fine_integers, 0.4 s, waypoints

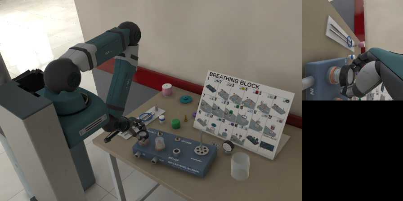R 369 24 107, 42 -39 -82, 74 68 6, 52, tips 14 12 124, 21 79 125, 4 78 125. Base. Camera -354 -816 996, 58 61 -54, 66 -74 -12
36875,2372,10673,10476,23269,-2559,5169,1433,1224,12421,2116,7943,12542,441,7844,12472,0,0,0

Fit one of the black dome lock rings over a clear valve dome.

36780,2418,9618,10508,23243,-2625,3725,1501,1879,12340,2089,7373,12484,440,7805,12460,-4,0,8
